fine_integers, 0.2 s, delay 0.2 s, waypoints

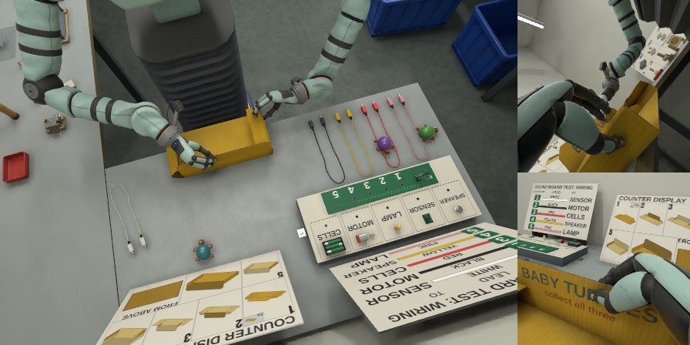R 466 -15 79, 17 70 -69, 97 1 25, 0, tips 17 38 102, 18 46 105, 4 44 106. L 355 158 49, 25 -76 -59, 1 62 -79, 33, tips 13 -16 105, 18 -62 105, 3 -62 105. Base. Camera 816 71 853, -33 4 -94, 27 96 -6
46644,-1479,7911,-17303,-19340,-9722,0,1710,3818,10249,1762,4565,10537,386,4354,10587,35512,15840,4922,-1481,26100,-12731,3345,1254,-1590,10454,1779,-6187,10544,328,-6204,10506,0,0,0

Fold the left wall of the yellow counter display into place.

46580,-1339,6854,-17383,-19186,-9360,0,1902,7149,7877,1556,1852,8861,463,2792,9625,35605,15455,4555,-1064,27158,-9841,3317,1262,-1663,10452,1771,-6190,10522,329,-6242,10511,26,-8,-1
